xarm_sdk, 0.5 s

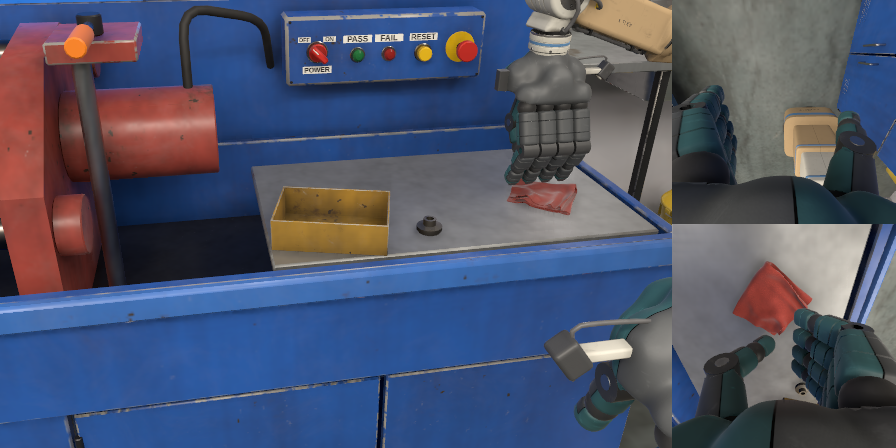R 454 -399 79, 0 0 -100, -3 100 0, 25, tips 0 -27 180, 43 24 183, 14 24 183, -14 24 183, -43 24 183. L 658 242 88, 0 0 -100, 0 -100 0, 156, tips 0 97 180, 43 -93 183, 14 -93 183, -14 -93 183, -43 -93 183. Camera 968 536 495, -18 -87 -46, -98 20 1
right.set_servo_cartesian([453.9, -399.1, 79.4, 179.8, 0.2, -178.5])
right.set_gripper_position(137)
right.move_thumb(0.0, -27.0, 179.9)
right.move_index(42.7, 24.1, 183.4)
right.move_middle(14.2, 24.1, 183.4)
right.move_ring(-14.2, 24.1, 183.4)
right.move_little(-42.7, 24.1, 183.4)
left.set_servo_cartesian([658.0, 242.5, 87.9, -179.8, 0.1, 0.0])
left.set_gripper_position(850)
left.move_thumb(0.0, 96.6, 180.2)
left.move_index(42.7, -93.4, 183.4)
left.move_middle(14.2, -93.4, 183.4)
left.move_ring(-14.2, -93.4, 183.4)
left.move_little(-42.7, -93.4, 183.4)

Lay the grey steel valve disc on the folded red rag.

right.set_servo_cartesian([474.4, -393.7, 78.6, 180.2, 0.2, -160.8])
right.set_gripper_position(191)
right.move_thumb(0.0, -32.0, 179.9)
right.move_index(42.7, 29.1, 183.4)
right.move_middle(14.2, 29.1, 183.4)
right.move_ring(-14.2, 29.1, 183.4)
right.move_little(-42.7, 29.1, 183.4)
left.set_servo_cartesian([657.8, 242.7, 87.8, -179.8, 0.1, 0.0])
